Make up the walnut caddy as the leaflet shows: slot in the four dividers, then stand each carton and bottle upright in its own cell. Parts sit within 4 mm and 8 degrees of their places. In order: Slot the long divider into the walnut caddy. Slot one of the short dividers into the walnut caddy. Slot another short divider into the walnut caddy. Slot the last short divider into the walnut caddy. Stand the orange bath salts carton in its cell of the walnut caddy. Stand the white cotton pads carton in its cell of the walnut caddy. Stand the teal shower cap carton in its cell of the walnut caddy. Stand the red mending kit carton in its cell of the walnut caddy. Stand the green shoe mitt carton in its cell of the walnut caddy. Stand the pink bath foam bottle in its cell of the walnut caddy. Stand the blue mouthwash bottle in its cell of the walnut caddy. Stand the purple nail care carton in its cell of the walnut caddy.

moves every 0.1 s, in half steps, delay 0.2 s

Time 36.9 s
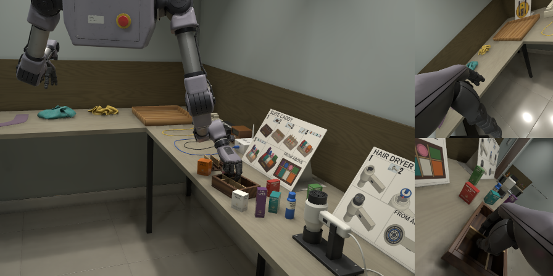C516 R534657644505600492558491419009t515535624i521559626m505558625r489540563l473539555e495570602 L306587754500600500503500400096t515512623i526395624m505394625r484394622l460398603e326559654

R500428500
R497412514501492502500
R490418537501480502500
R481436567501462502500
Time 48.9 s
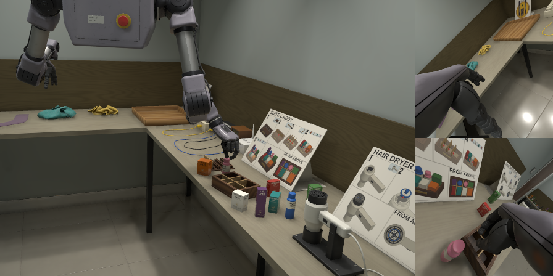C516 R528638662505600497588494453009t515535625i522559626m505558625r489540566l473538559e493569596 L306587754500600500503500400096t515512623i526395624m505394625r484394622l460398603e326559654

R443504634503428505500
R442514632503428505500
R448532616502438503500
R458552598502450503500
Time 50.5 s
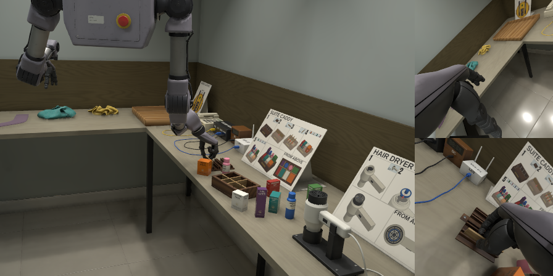C516 R507658709500600500593500538012t515533625i522560626m505560626r489540566l473538559e474575626 L306587754500600500503500400096t515512623i526395624m505394625r484394622l460398603e326559654

hold
Rt500503500i500498500m500498500
Rt500506500i499494500m500495500
Rm500495500
Rt500506500i499494500m500494500
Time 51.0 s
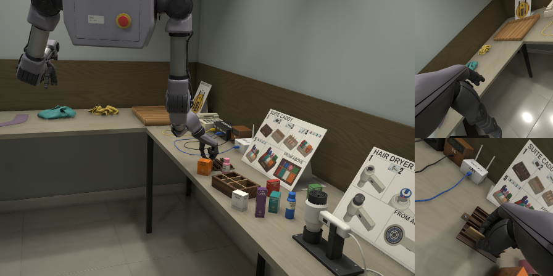C516 R507659709500600500593500538011t515534625i522560626m505560626r489540566l473538559e474575626 L306587754500600500503500400096t515512623i526395624m505394625r484394622l460398603e326559654

Rt500506500i499494500m500494500
R500492500t500503499i500498499m500499499
R500484500t502516494i499492496m500494496r500500499l500500499
R500470500t504529486i499486493m500488492r500500497l500500497
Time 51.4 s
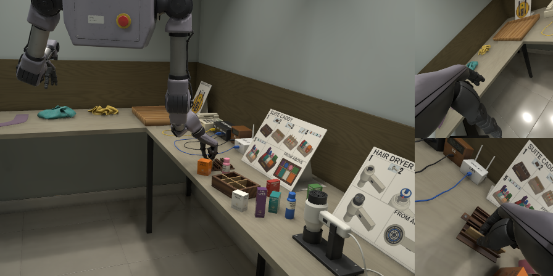C516 R507659709500600500593500538001t515538626i521554627m505554626r489540566l473538559e474575626 L306587754500600500503500400096t515512623i526395624m505394625r484394622l460398603e326559654

R498456501t505536480i498481491m500483490
R500450500t505534481r500500497
R500458500i498480491r500500497l500500498
R501474502l500500498
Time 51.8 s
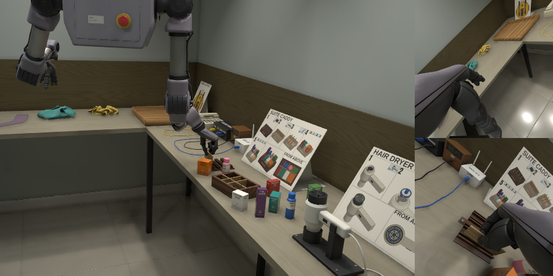C516 R507651709500600500593500538000t515542624i521555626m505554625r489540563l473538556e474576623 L306587754500600500503500400096t515512623i526395624m505394625r484394622l460398603e326559654

Rt505533482i498479490r500500497l500500498
Rr500501497l500501498
hold
R500496500
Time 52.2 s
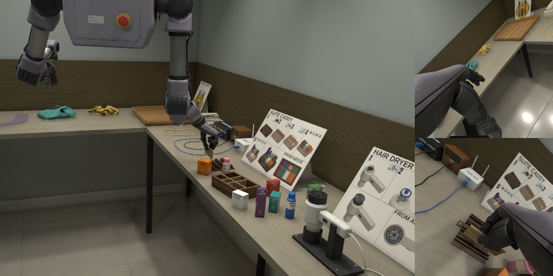C516 R507646709500600500593500538000t515542624i521555626m505554625r489540560l473538554e474576621 L306587754500600500503500400096t515512623i526395624m505394625r484394622l460398603e326559654

R500482500r500501498l500501498
R501466497
R504446491500504500500
R509434480500510500500
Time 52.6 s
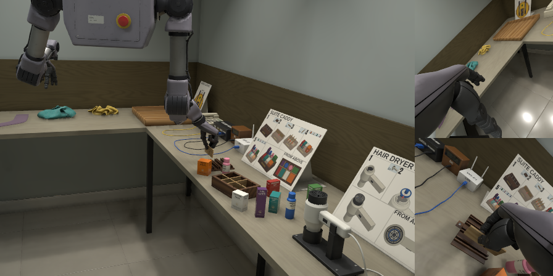C516 R507644709500600500593500538000t515542624i521555626m505554625r488542557l472539552e474576621 L306587754500600500503500400096t515512623i526395624m505394625r484394622l460398603e326559654

R522450453502524499500
R536476423502536499500
R548492393503548498500
R554498380504556495500
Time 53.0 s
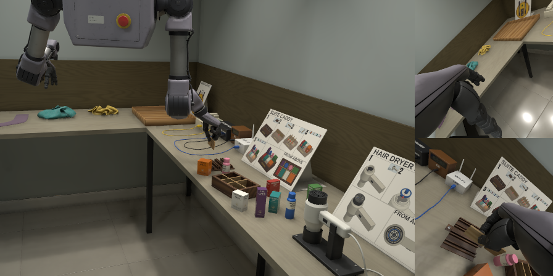C516 R511633702500600502597499525000t515542624i521555626m505554625r488542556l472539551e476575615 L306587754500600500503500400096t515512623i526395624m505394625r484394622l460398603e326559654

R557500374504560495500
R557502374502560496500
R559502373502562496500
R558500371501562494500
